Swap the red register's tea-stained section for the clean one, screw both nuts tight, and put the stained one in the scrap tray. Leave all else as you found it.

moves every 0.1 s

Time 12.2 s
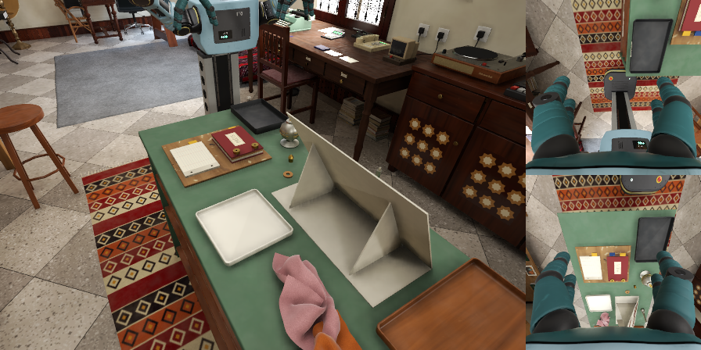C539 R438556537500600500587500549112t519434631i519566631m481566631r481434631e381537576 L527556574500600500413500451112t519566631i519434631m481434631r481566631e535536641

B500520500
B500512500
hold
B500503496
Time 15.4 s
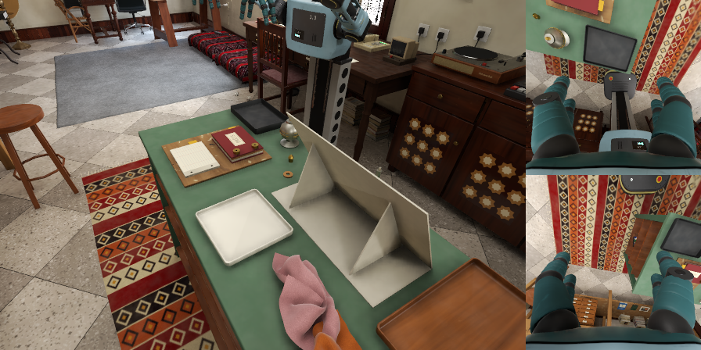C539 R433556632500600500567500426112t519434631i519566631m481566631r481434631e455538693 L490556554500600500433500574112t519566631i519434631m481434631r481566631e555537562

B502537445
B502533451
B502529457
B501526462
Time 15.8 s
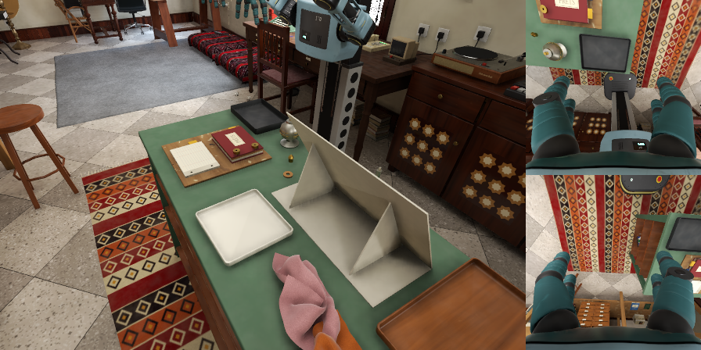C539 R439556641500600500556500417112t519434631i519566631m481566631r481434631e471537696 L484556556500600500444500583112t519566631i519434631m481434631r481566631e550537553

B500521468
B500517475
B500512482
B500508489
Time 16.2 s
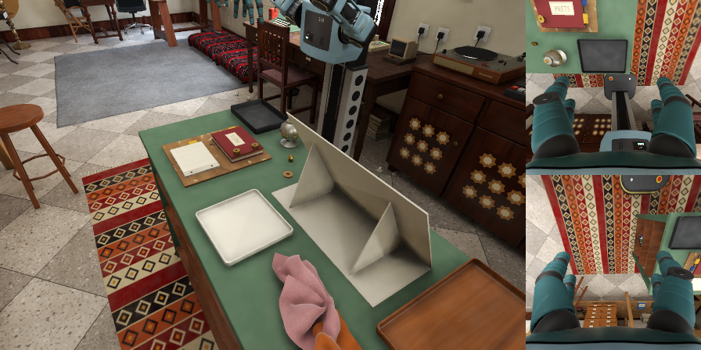C539 R443556645500600500550500413112t519434631i519566631m481566631r481434631e479537698 L481556556500600500450500587112t519566631i519434631m481434631r481566631e546537548

hold
B500506499
B500516500
B500528500
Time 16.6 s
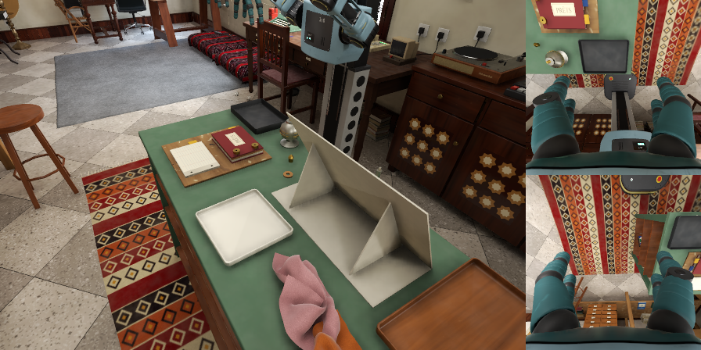C539 R444557643500600499549499413112t519434631i519566631m481566631r481434631e482537695 L482556554500600499450501587112t519566631i519434631m481434631r481566631e547537545

B500538501
B500547501
B500555500
B500561499
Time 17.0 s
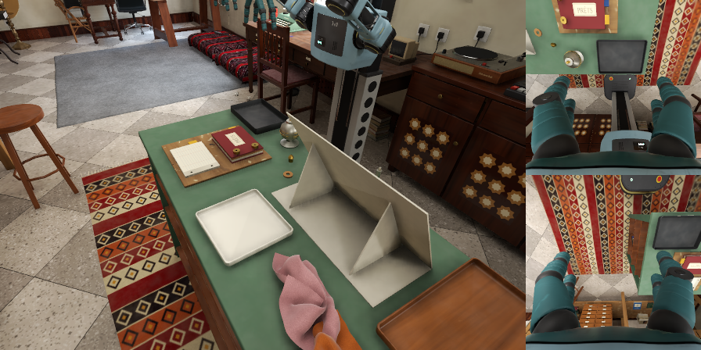C539 R456556622500600500550500413112t519434631i519566631m481566631r481434631e491537678 L494556534500600500450500587112t519566631i519434631m481434631r481566631e558537528

B500564500
B500566500
B500566500
B500563500
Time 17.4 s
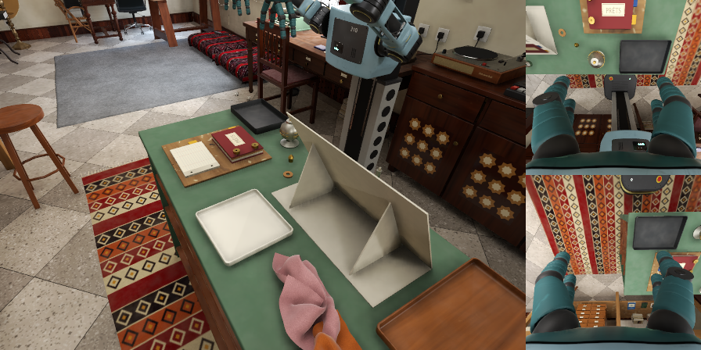C539 R470556597500600500550500413112t519434631i519566631m481566631r481434631e506537653 L508556509500600500450500587112t519566631i519434631m481434631r481566631e572537503

B500558501
B500551500
B500543500
B501533500
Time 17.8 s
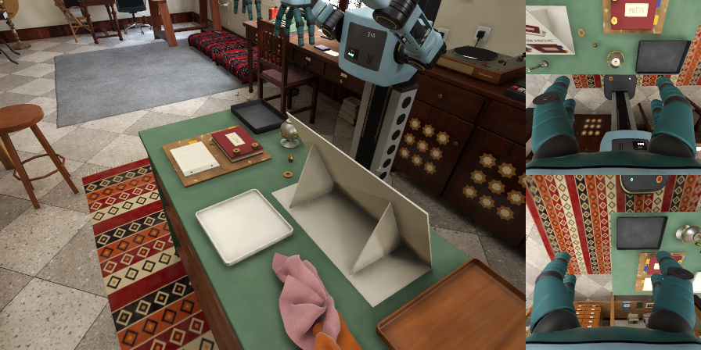C539 R481556578500600500550500413112t519434631i519566631m481566631r481434631e517537634 L519556490500600500450500587112t519566631i519434631m481434631r481566631e583537484

B501522500
B500511500
hold
hold
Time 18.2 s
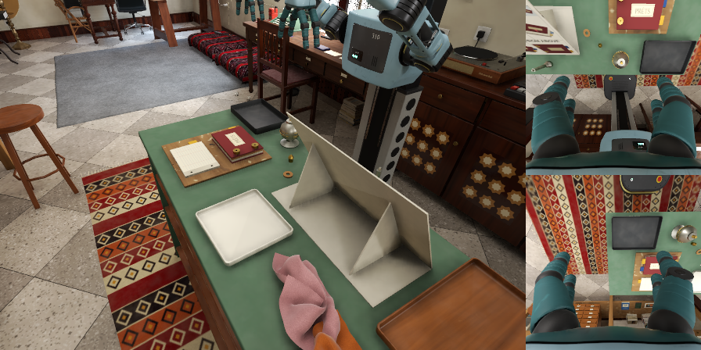C539 R482556575500600500550500413112t519434631i519566631m481566631r481434631e520537628 L521556487500600500450500587112t519566631i519434631m481434631r481566631e586537478

hold
hold
hold
hold
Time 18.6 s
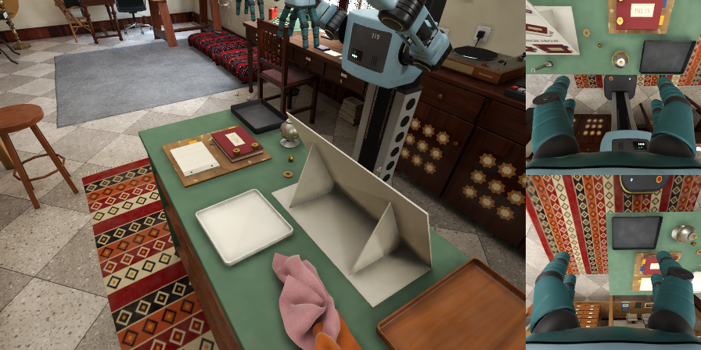C539 R482556575500600500550500413112t519434631i519566631m481566631r481434631e520537628 L521556487500600500450500587112t519566631i519434631m481434631r481566631e586537478

hold
hold
B501500500
B509500499
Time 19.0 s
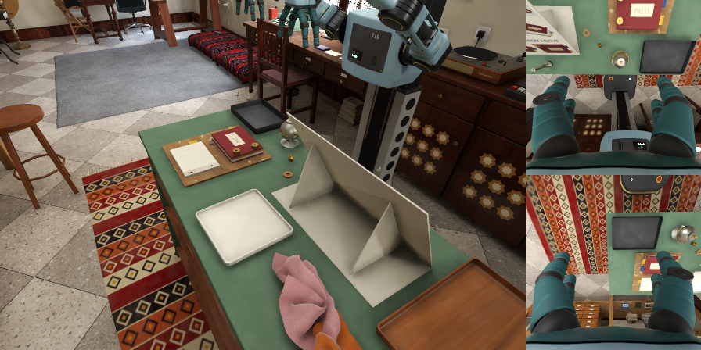C539 R482556575500600500550500413112t519434631i519566631m481566631r481434631e520537628 L521556487500600500450500587112t519566631i519434631m481434631r481566631e586537478

B521501497
B532501495
B542502494
B547502494
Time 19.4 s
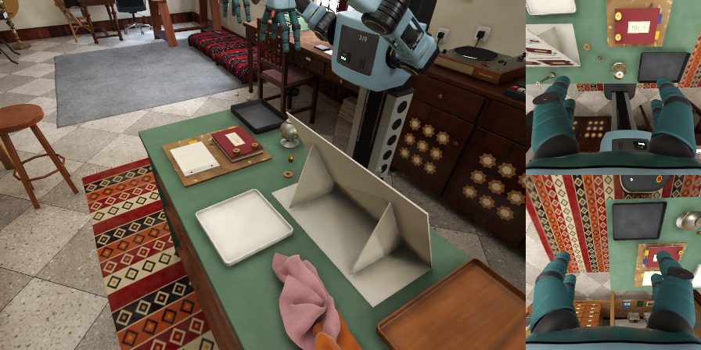C539 R468557568500600500548500412112t519434631i519566631m481566631r481434631e510537624 L505557479500600500451500587112t519566631i519434631m481434631r481566631e575537471

B547502494
B542501494
B535501495
L504500501 B525501496
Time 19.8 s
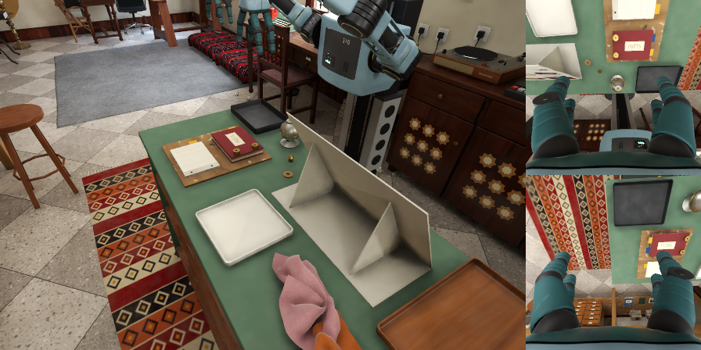C539 R453557562500600500547500412112t519434631i519566631m481566631r481434631e495537617 L489556473500600500453500588112t519566631i519434631m481434631r481566631e558536461

B513501498
hold
hold
hold
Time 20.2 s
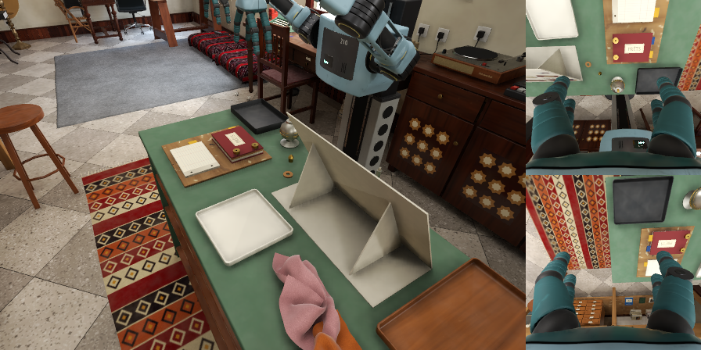C539 R453556562500600500547500412112t519434631i519566631m481566631r481434631e493537616 L488556472500600500453500588112t519566631i519434631m481434631r481566631e555536460

hold
hold
hold
hold
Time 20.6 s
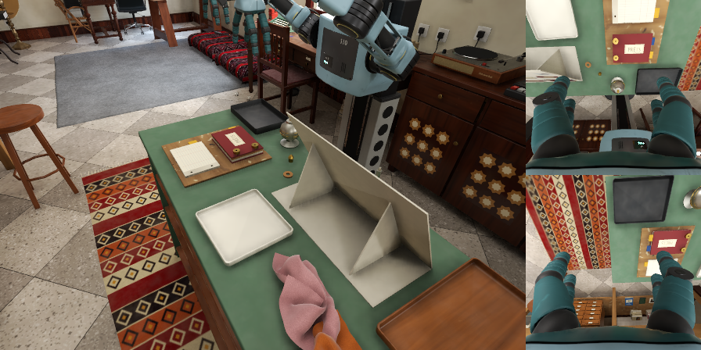C539 R452557561500600500547500412112t519434631i519566631m481566631r481434631e493537616 L487556472500600500453500588112t519566631i519434631m481434631r481566631e555536460

hold
hold
hold
hold
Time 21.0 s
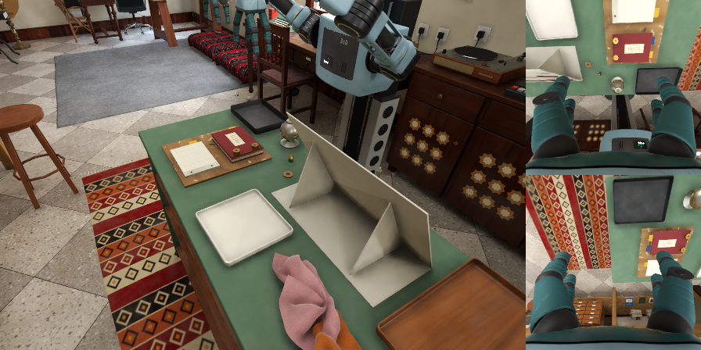C539 R452556561500600500547500412112t519434631i519566631m481566631r481434631e493537616 L488556472500600500453500588112t519566631i519434631m481434631r481566631e555536460

Lt500502499i500498499m500498499r500502499
Lt500510495i500490495m500490495r500510495
Lt500520489i500480489m500480489r500520489
Lt500524484i500475484m500475484r500525484
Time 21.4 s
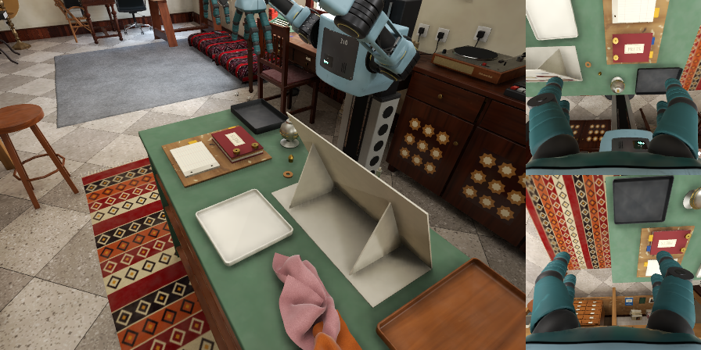C539 R452556561500600500547500412112t519434631i519566631m481566631r481434631e493537616 L488556472500600500453500588112t519579624i519422625m481422625r481578625e555536460

Lt500519486i500479485m500479485r500521485
Lt500511491
hold
hold
hold
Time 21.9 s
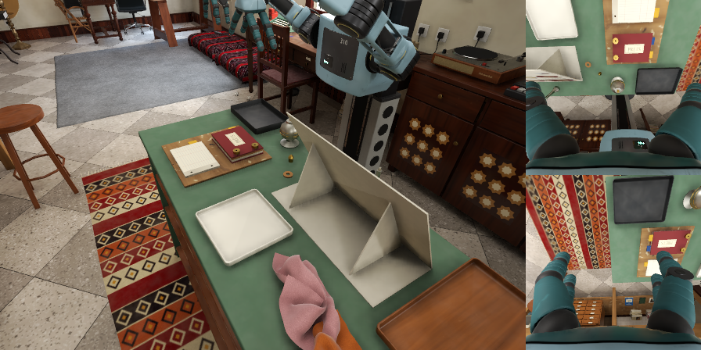C539 R452556561500600500547500412112t519434631i519566631m481566631r481434631e493537616 L488556472500600500453500588112t519595613i519406613m481406613r481594613e555536460

Rt500498499i500503499m500503499r500497499
Rt500490495i500511495m500511495r500489495
Rt500480489i500520489m500520489r500480489
Rt500475484i500525484m500525484r500475484
Rt500480486i500520485m500520485r500480485
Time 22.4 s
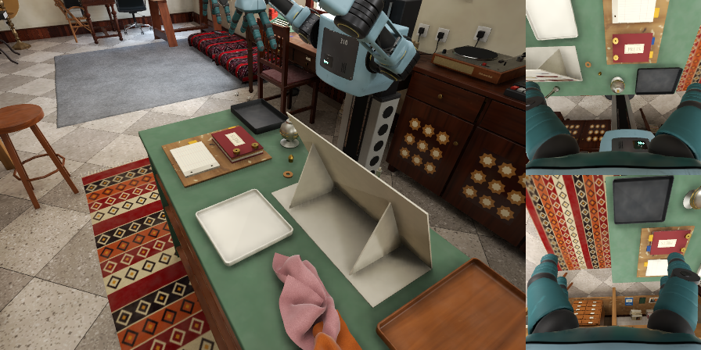C539 R452556561500600500547500412112t519416622i519582623m481582623r481418623e493537616 L488556472500600500453500588112t519595613i519406613m481406613r481594613e555536460

hold
hold
hold
R502503498500498500500t500501501i500499500m500499500r500501500 L502504499500503500500t500499501i500501501m500501501r500499501
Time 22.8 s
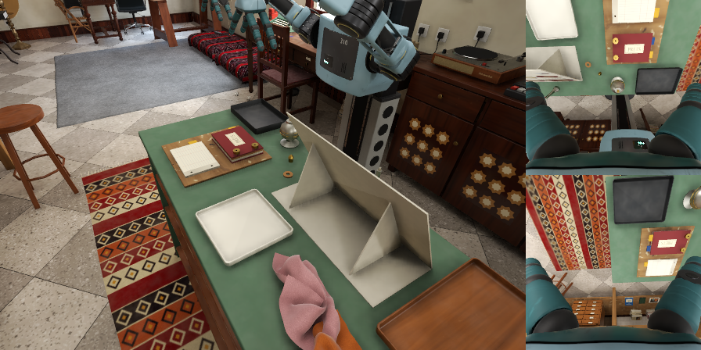C539 R452556561500600500547500412112t519405613i519594614m481594614r481406614e493537616 L488556472500600500453500588112t519595613i519406613m481406613r481594613e555536460

R505516486499490502500t500514509i500487508m500487508r500513508e501499499 L503520497500518500500t500486509i500513509m500513509r500487509e507501489
R508531472498481504500e498502499 L505540495500535500500e513505478
R511543460497474505500t500511506i500488507m500488507r500512507e495506497 L507556494501548500500i500512508m500512508r500488508e515512469
R513549454496470505500t500510506i500488507m500488507r500512507 L509563495501554500500t500489507i500511507m500511507r500489507
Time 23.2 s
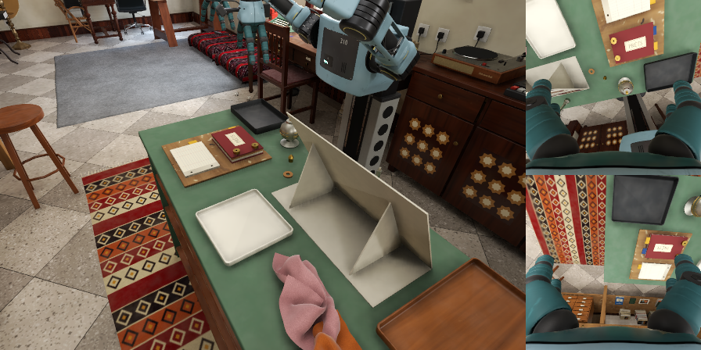C539 R454564555497600499560501420112t519419622i519582621m481582621r481418621e492538616 L488566471500600499481501598112t519581621i519417621m481417621r481583621e558538454

R513553454495469504500t500511507i500488507m500488507r500512507 L507567495501557500500t500488507i500510506m500510506r500490506
R513555456494468504500t500512508i500488508m500488508r500512508 L505568496501558500500t500488507i500509505m500509505r500491505
R513557458493468504500t500512506i500489507m500489507r500511507 L503569497501558500500t500488506i500514507m500514507r500486507
R513557458493468503500t500512503i500490504m500490504r500510504 L501570498501558500500t500491503i500513505m500513505r500487505
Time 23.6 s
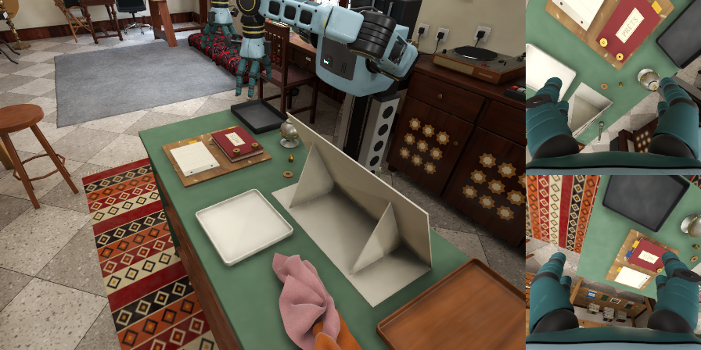C539 R457581540494600493584501445112t519431630i519570629m481570629r481430629e489543613 L489587469500600500543500590112t519568629i519427627m481427627r481573627e560547445

R513556457492468503500t500512501i500488502m500488502r500512502 L501569498500558500500t500491502i500511504m500511504r500489504
R513555456492468502500t500513501i500489501m500489501r500511501 L500568498500558501500t500487501i500509502m500509502r500491502e497530489
R513554456492468502500t500512500i500488500m500488500r500512500 L498568499500558501500t500487500i500514501m500514501r500486501e496533491
R513553456492468501500t500505500i500488500m500488500r500512500 L497569500501558500500t500488500i500513500m500513500r500487500
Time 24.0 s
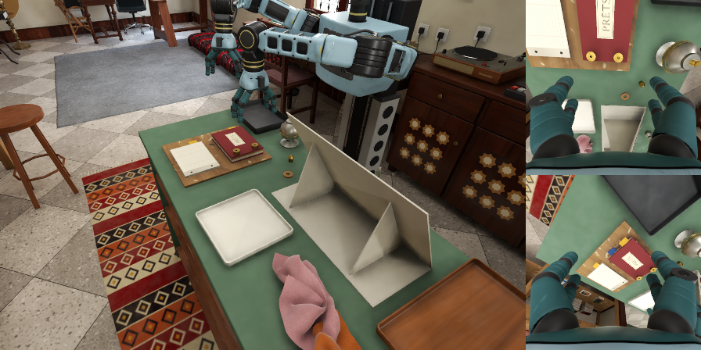C539 R460598527496599484597500477094t519447631i519557631m481557631r481443631e484549608 L489609468500600500588500547098t519554631i519440631m481440631r481560631e560557440

R512552456492468501500t500504500i500496500m500496500r500504500 L496569503500558500500t500489500i500512500m500512500r500488500
R510552455492468500500t500503500i500496500m500496500r500505500 L497567505500556500500t500488500i500511500m500511500r500489500
R509552455491469500500t500505501i500495501m500495501r500505501 L499553506500545501500t500488500i500512500m500512500r500488500
R509553455490469499500t500514500i500478500m500478500r500522500 L500537505500532501500t500489500i500512500m500512500r500488500
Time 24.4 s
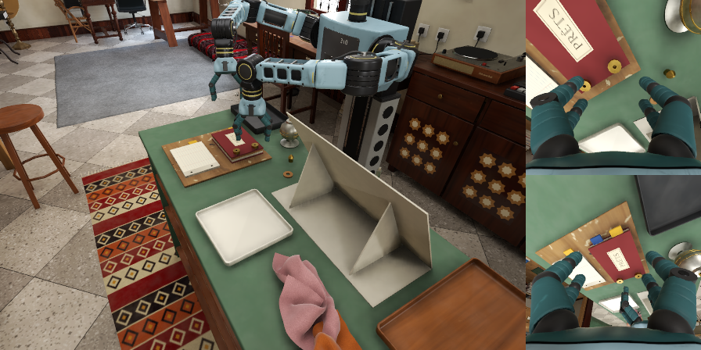C539 R463615512503597476599499512083t519452631i519550631m481550631r481450631e480558599 L487630469500600500599499488069t519540631i519455631m481455631r481545631e557568440

R509552454488469498500t500505500i500492500m500492500r500508500 L501521504500519501500t500488500i500512500m500512500r500488500
R509550456488470497500t500513499i500479498m500479498r500521498 L501512502500511500500t500488500i500512500m500512500r500488500
R507540464489477497500t500492499i500509499m500509499r500490499 Lt500495500i500512500m500512500r500488500
R505528475491484497500t500492500 Lt500495500i500511500m500511500r500489500
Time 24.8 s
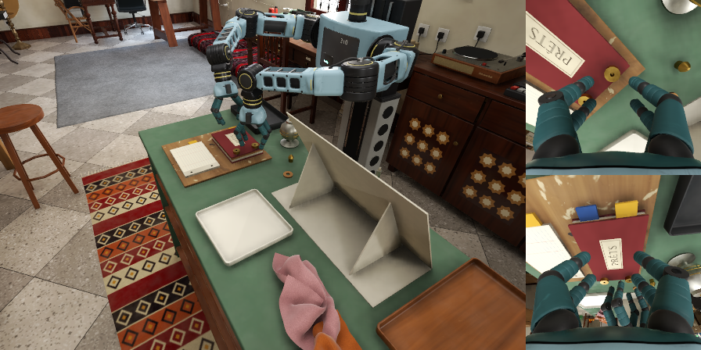C539 R465630498516594469590499543056t519462631i519534631m481534631r481466631e478569588 L487635470500600500596500471043t519527631i519468631m481468631r481532631e557571440

R504517485494491498500t500490500i500514500m500514500 Lt500491498i500512498m500512498r500488498
R503509492496495499500 L501500501t500497500i500504500m500504500r500496500
R502505497 Lt500490497i500515496m500515496r500485496
Rr500499500 Lt500503501i500499501m500499501r500501501
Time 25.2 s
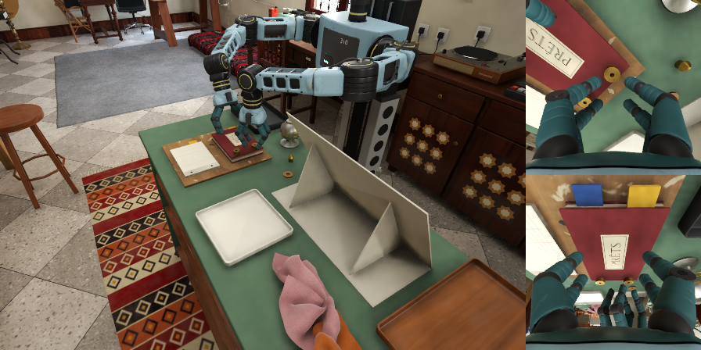C539 R466634494521592465586500550079t519452631i519547631m481547631r481452631e479573585 L487635470500600500596500470027t519522630i519478630m481478630r481522630e557571440

hold
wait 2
Li500498500m500498500r500502500
hold
hold
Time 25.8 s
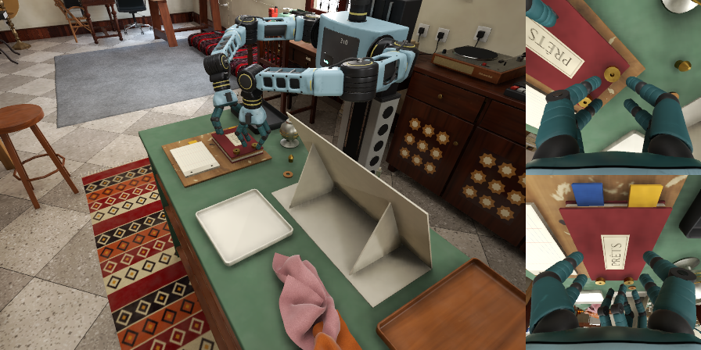C539 R466634494521591465586500551079t519452631i519547631m481548631r481452631e479574585 L487635470500600500596500470033t519524631i519476631m481476631r481524631e557571440

hold
hold
L502501501
R502501501
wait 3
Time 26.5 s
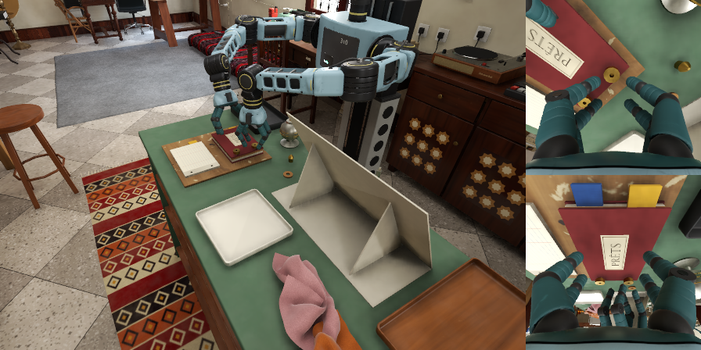C539 R466635494520591465586500551079t519452631i519548631m481548631r481452631e479574585 L487636470500600500596500470033t519524631i519476631m481475631r481524631e557571440

R502509502 L500505501
R503516503 L500509502
R503517504 L500513502500500501500
R502514504 L500514502t500494500i500505500m500505500r500495500
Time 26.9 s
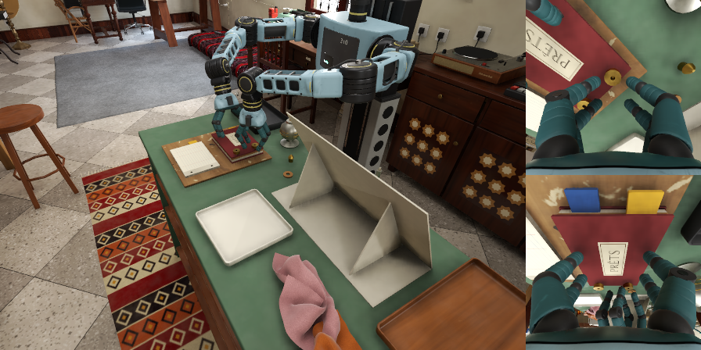C539 R467639495521591465586500551079t519452631i519548631m481548631r481452631e479575586 L487638471500600500596500471033t519524631i519476631m481476631r481524631e556572440

R502510503 L501513502
R502508502 L501510502i500505500m500505500r500495500
R501508501 L501507501t500495500i500505500m500505500r500495500
Ri500501500 Li500501500m500505500r500495500
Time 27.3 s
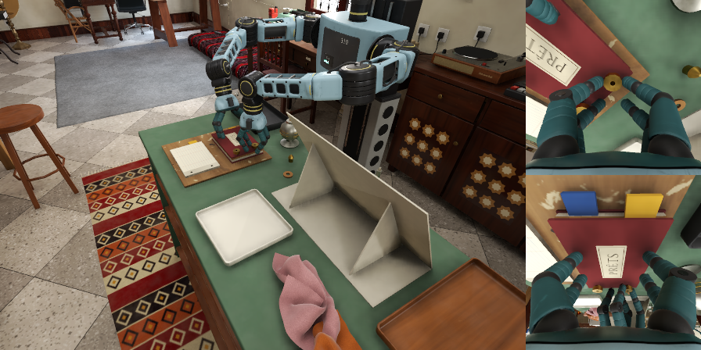C539 R467639495520591465586500550079t518452631i519547631m481548631r481452631e478576586 L487641471499600500596500471022t519518632i519480631m481481631r481519631e556573440

Ri500502500 Lt500496498i500507498m500506498r500494498
Lt500490495i500517493m500515494r500485494
R501507501500500500500 Lt500484493i500527488m500522489r500478489
Lt500483493i500528487m500521489r500479489
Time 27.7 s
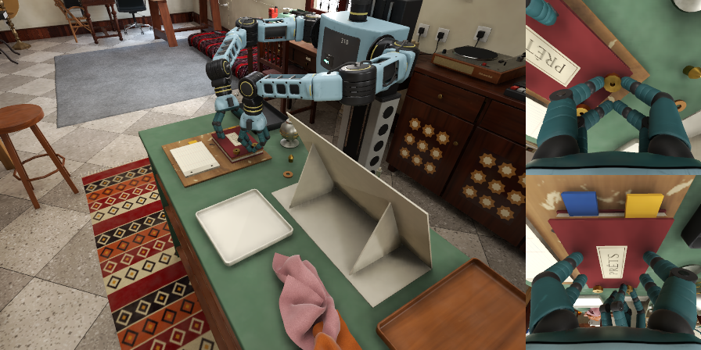C539 R467639495520592465587500550079t518452631i519547631m481548631r481452631e479576586 L487641471499600500596500470019t519516630i519482631m481494626r481506626e556574440

Lt500482493i500528487m500514492r500486492
Ri500502501 L500500499500499500500m500513493r500487493
L501501499500493500500
Ri500503501 L502501499500484500500
Rt501501500 L505500498500471500500
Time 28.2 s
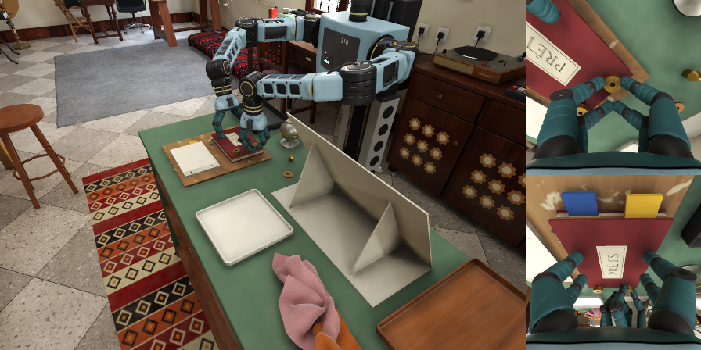C539 R467639495520592465587500550079t518452631i519547631m481548631r481452631e479576586 L487641471499600500597501476018t519516630i519482631m481494626r481505626e556574440

L507500498500458500500
Ri500503500 L509500500500443500500
Ri500503500 L511500502500431499500e504494497
L511500504500424499500e504494497
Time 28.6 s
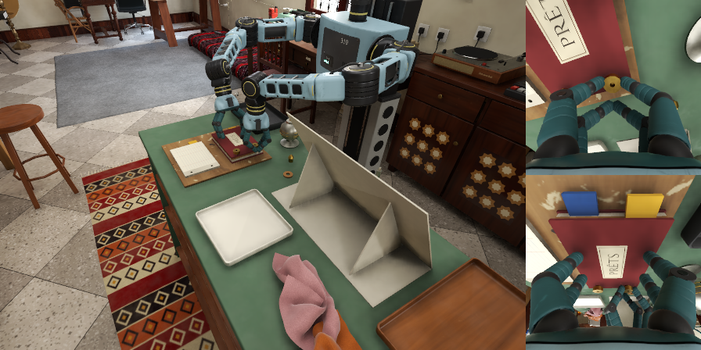C539 R467639495520592465586500550079t518452631i519548631m481548631r481452631e479576586 L490641472500600500595500530018t519516630i519482631m481494626r481505626e558573439

Ri500503500 L511500507500420499500e503494498
Rt501500501 L510500509500419500500e502493499
L508500510500418500500
Ri500503500 L505500511501418500500
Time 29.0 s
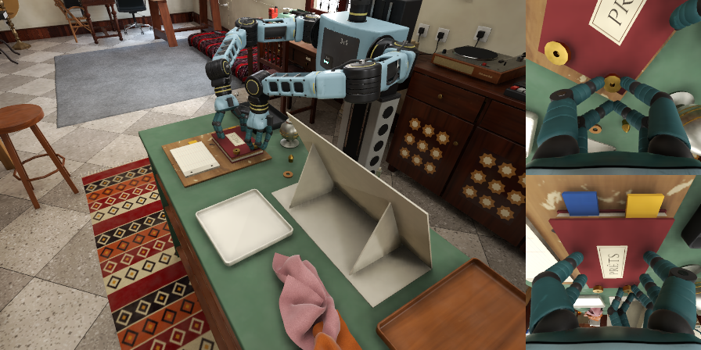C539 R467639495520592465586500550079t518452631i519548631m481548631r481452631e478576586 L492641474500600500538500592018t519516630i519482631m481494626r481505626e558571438

L503500512501418500500
Rt502500500 L500500512501418500500
L497500512500418499500
L495500511500418499500
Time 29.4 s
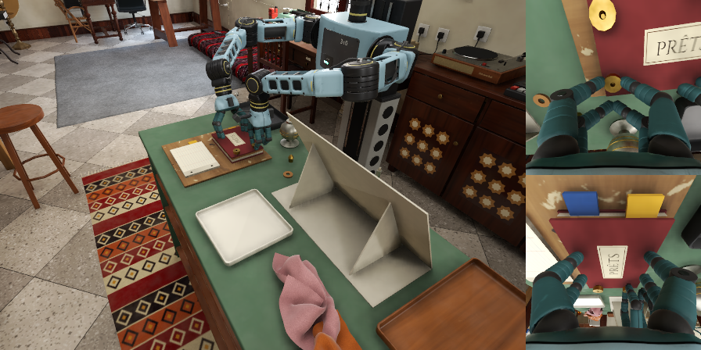C539 R467639495520592465586501551080t519452631i519549631m481548631r481452631e478576586 L492641478499600500452499588018t519516630i519482631m481494626r481505626e557571440

Rt501499500 L493500510500418499500e488496511
L491500508500417500500e490495510
L490500506500417500500e490496510
L489500503501418500500e491497509
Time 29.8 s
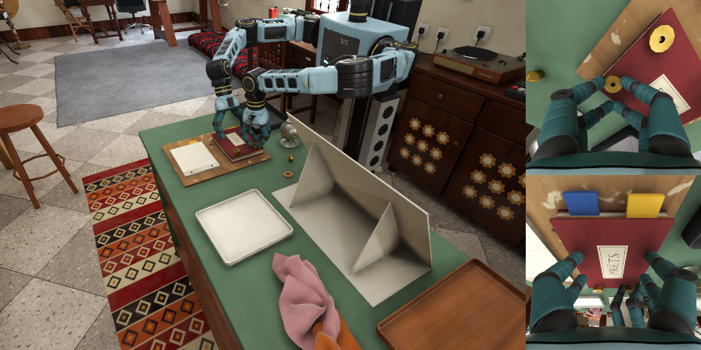C539 R467639495520592465586501551080t519452631i519549631m481548631r481452631e478576586 L489641480500600500401500517017t519516630i519482631m481494626r481505626e554570443

L489500501500418500500
L489499498500418500500
Ri500502501 L490499495500418500500
L491499492500418500500
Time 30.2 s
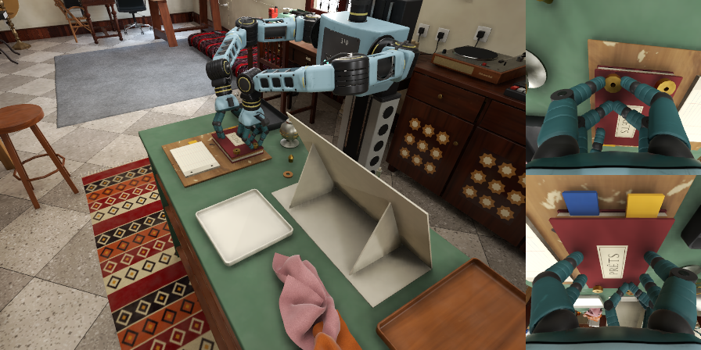C539 R467639495520592465586500551080t519452631i519549631m481548631r481452631e479576586 L486641479500600500425500434017t519516630i519483631m481494626r481505626e552569445

Rt501498500 L493500490500418501500
Ri500502500 L496500489500418501500
Ri500502500 L498500489500417500500t500487495i501521491m500510495r500490495e503492499
Ri500502500 L501501488500417500500t500496499i500507498m500503499r500497499
